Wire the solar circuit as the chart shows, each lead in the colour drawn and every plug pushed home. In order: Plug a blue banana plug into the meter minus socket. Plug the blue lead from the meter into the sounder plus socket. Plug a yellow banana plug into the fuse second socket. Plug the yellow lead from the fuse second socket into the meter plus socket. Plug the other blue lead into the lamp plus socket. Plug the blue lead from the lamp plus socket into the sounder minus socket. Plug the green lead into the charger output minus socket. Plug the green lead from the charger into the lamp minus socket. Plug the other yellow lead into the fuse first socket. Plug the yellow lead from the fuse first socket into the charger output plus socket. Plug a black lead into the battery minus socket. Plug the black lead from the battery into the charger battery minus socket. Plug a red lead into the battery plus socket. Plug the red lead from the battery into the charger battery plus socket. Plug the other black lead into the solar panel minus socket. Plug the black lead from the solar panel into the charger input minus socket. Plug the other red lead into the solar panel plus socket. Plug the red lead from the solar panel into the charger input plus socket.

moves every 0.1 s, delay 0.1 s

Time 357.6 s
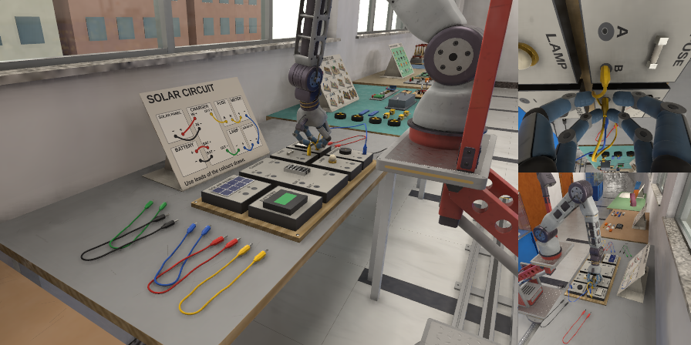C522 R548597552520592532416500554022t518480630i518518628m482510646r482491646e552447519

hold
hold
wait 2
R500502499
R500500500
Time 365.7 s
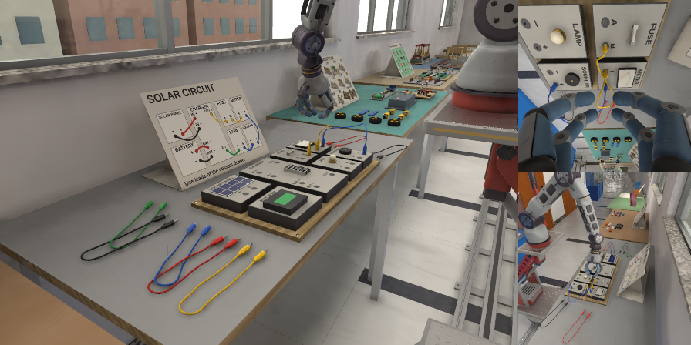C522 R549571551520593531416500554022t518480631i518518628m482518647r482482646e567427509

R500495500
R500495500
R499496501e503498498
R500495500
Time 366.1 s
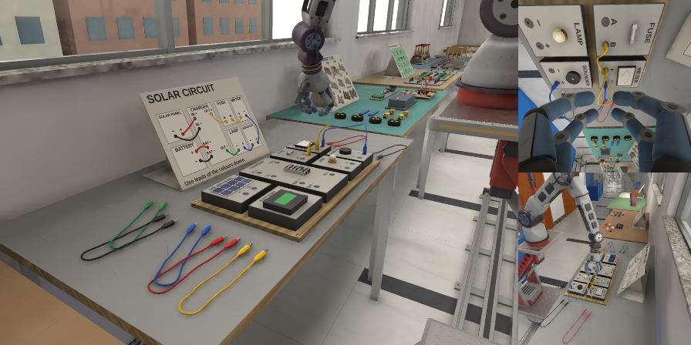C522 R548570552520593531416500554022t518480631i518518628m482518647r482482646e568425508

R501494499e504497497
R498497501
R501495500e503498498
R500495500e503498498
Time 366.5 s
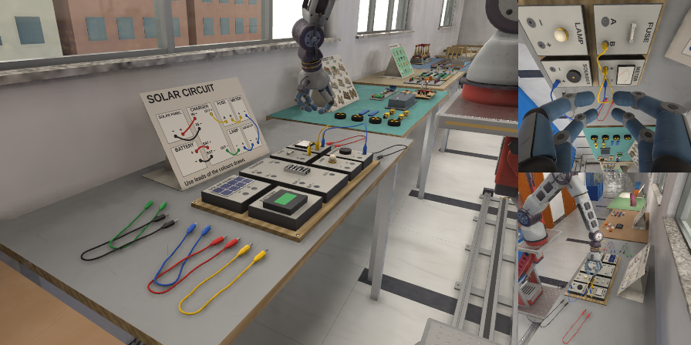C522 R548567552520593531416500554022t518480631i518518628m482518647r482482646e569424507

R500496500e503498498
R500496500e503498498
R500497500e503499498
R500497499
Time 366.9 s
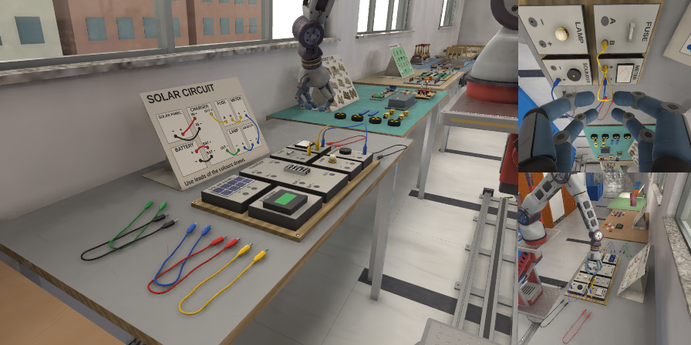C522 R549566552520593531416500554022t518480631i518518628m482518647r482482646e571423507

R500497500
R500497501
R501497500e503498498
R500497500
